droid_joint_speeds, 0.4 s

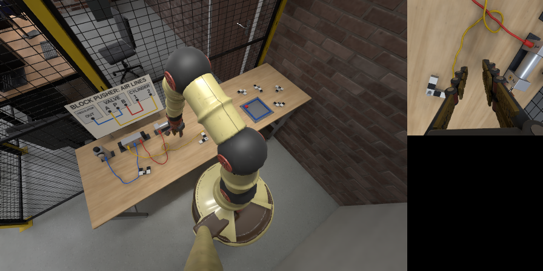R joints -2 13 44 101 -2 13 71, 530 16 149, 15 0 -99, 91 39 14, 30. Torso joints 412. Base. Camera 31 156 1035, 39 -27 -88, -57 -82 0

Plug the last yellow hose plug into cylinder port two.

[0.37, 0.09, 0.24, -0.18, -0.54, -0.07, 0.62, 0.78, 0.000, 0.000, 0.000, 0.000]
